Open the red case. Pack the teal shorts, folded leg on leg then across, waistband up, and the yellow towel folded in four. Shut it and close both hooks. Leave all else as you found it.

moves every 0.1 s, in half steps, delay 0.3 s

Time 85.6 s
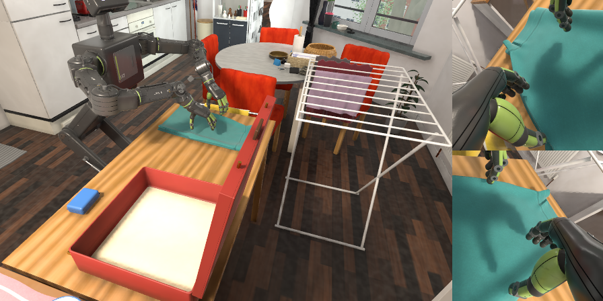C535 R475666525500600500599500515078t515501625i521593625m504594625r488594621l473594608e396606469 L489665572500600500424500565078t515500624i521407626m504406626r487406621l473409608e455613664

R504520492502512499500 L501522502500490500500
R503520495499510498500 L501522502500492500500
R501522497499506498500 L498522501
R499518498500504500500 L498516501
R499512498 L498512501
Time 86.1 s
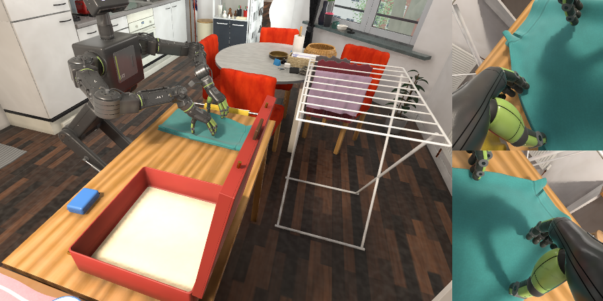C535 R477672524500600500600500504078t515501625i521593625m504594625r488594621l473594608e397610470 L489671572500600500419500558078t515500624i521407626m504406626r487406621l473409608e455616663

hold
L498504501500498500500m499500500
hold
hold
R499502503 Li501500500
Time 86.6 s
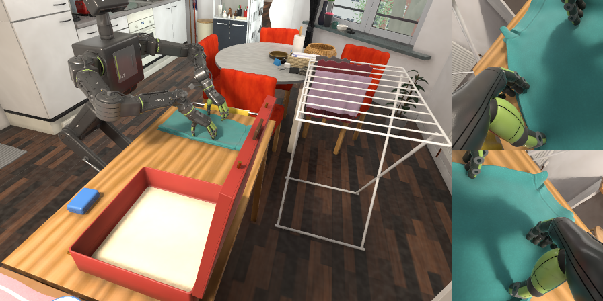C535 R477676523500600500600500502078t515501625i521593625m504594625r488594621l473594608e397612471 L489674572500600500418500558078t515500624i521407626m505407625r487406621l473409608e455619662

Rm500499500 Lt501500500
R498502501
hold
Li500499499
hold
Rt500504500i500495500m500495500r500494500l500495502 Lt501494500i500505500m500505500r500505500l499506501
Li500507500l499506501
Rt500505500i500495500m500495500r500495500l500495501 Li500507500m500505500r500505500l499503500
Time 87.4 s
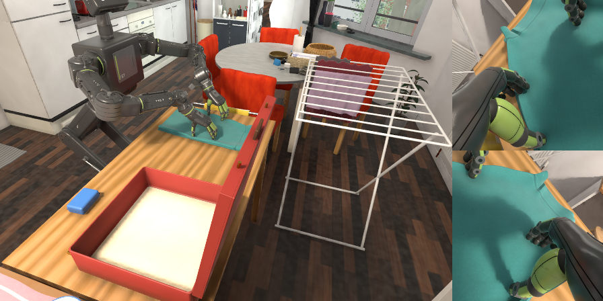C535 R477676523500600500600500502078t515500624i521593625m504593625r488594621l473594608e397613471 L489674572501600500418501557078t514500624i521407625m504407625r487406621l473409608e455619662

Rt500505500i500495500m500495500r500495500l500496500 Lt500494500i500506500m500505500r500505500l499498499
Rt500505500i500495500m500495500r500495500l500497500 Lt500494500i500506500m500505500r500505500l499497498
Rt500505500i500495500m500495500r499495500l500496500 Li500507500m500505500r500505500l499497498
Rt500505500i500495500m500495500r499495500l500495500 Lt500495500m500505500r500505500l499492498
Rt500505500i500495500m500495500r500495500 Lt500494500i500506500m500505500r500505500
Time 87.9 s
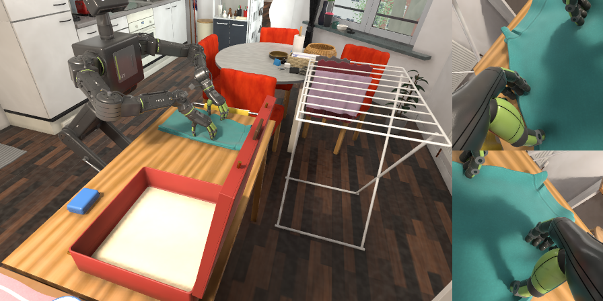C535 R477676523500600500600500502068t515504624i521587625m504588625r488586621l473586609e397613471 L490674572501600499418501557066t515494624i521414625m504412625r487413621l473418611e455619662

Rt500505500i500495500m500495500r500495500l500496500 Lm500505500r500505500
Rt500506500i500495500m500495500r500495500l500496500 Lt500495500i500505500m500505500r500505500
Ri500495500m500495500r500495500l500496500 Lt500495500i500505500m500505500r500505500
Rt500506500i500495500m500495500r500495500l500496500 Lr500505500
Rt500506500i500495500m500495500r500495500l500496500 Lt500495500i499505500m500499500r500505500
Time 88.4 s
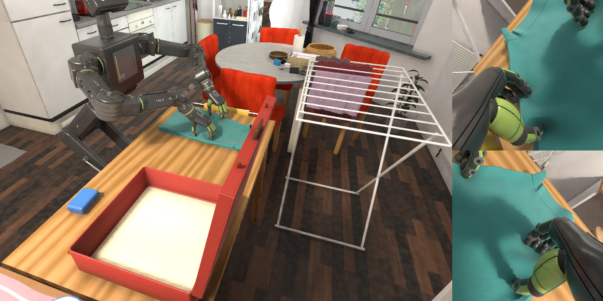C535 R477676523500600500600500502058t515508624i521580625m504582625r487578621l473579609e397613471 L490674572500600499418501557055t515489624i521420625m504417625r488421621l472410609e455619662

Ri500495500m500495500r500495500l500496500 Lr500505500
Rt500505500i500495500m500495500r500495500l500496500 Lt500496500i500505500r500505500
Rt500506500i500494500m500495500r500495500l500496500 Lt500496500r500505500
Ri500494500m500495500r500495500l500495500 Lt500501500i500505500r500505500
Rt501506500i500494500m500495500r500495500l500495500 Lr500505500
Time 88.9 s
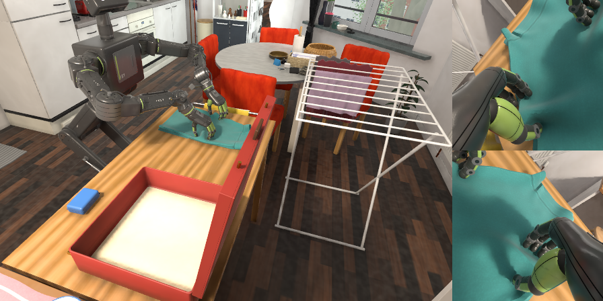C535 R477676523500600500600500502046t515514624i521574626m504576625r487570621l473573609e397613471 L489674572500600499418501557048t515485624i521424625m504419625r488429621l472410609e455619662

Rt500506500i500493500m500495500r500495500l500495500 Li500505500r500505500
Rt500506500i500493500m500495500r500495500l500495500 Li500506500r500505500
Rt500507500i500492499m500495500r500495500l500495500 Lr500505500
Rt500507500i500491499m500495500r500495500l500495500 Li499507499r500505500
Rt500508500i500491499m500494500r500495500l500494500 Li499508499r500505500
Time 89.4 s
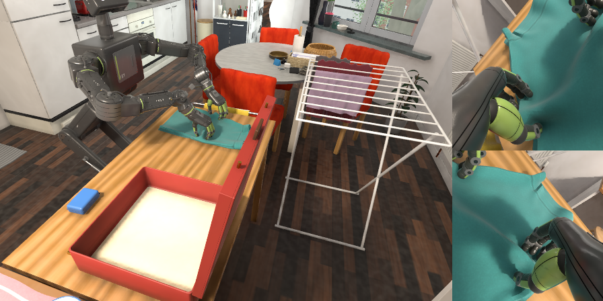C535 R477676523500600500600500502035t515519625i521567626m504569625r487562622l473565609e397612471 L490674572500600499418501557048t515485624i521426626m505418625r488437622l472410609e455619662

Rt500508499i500492499m500494499r500495500l500494500 Lr500505500
Rt500509499i499491499m500494500r500495500l500494500 Li500506500r500505500
Rt500508499i499492499m500495500r500495500l500494500 Lt501496500i500503500m499500501r500486500
Rt500507500i499496499m500495500r500494500l500494500 Lt501491499i500504498m500502500
Rt500507500m500494500r500495500 Lt501487499i500507498m500504500r500488500
